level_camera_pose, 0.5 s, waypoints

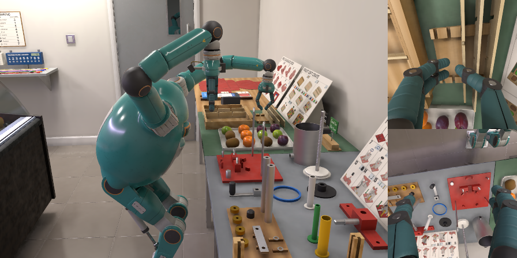R 57 321 1203, 0 100 0, 6 0 100, 126, tips 0 -75 146, 12 74 147, -12 74 147. L 383 555 1931, -8 100 1, 99 8 -11, 9, tips 0 13 145, 12 -12 147, -12 -13 146. Base. Camera 629, -1 33 94, 100 2 0
R514580551500600500506500600126t500500500i500500500m500500500 L596639733492600501599508489009t500500500i500500500m500500500 B500500500

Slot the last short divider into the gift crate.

L601639732493600500600507504009m500501500
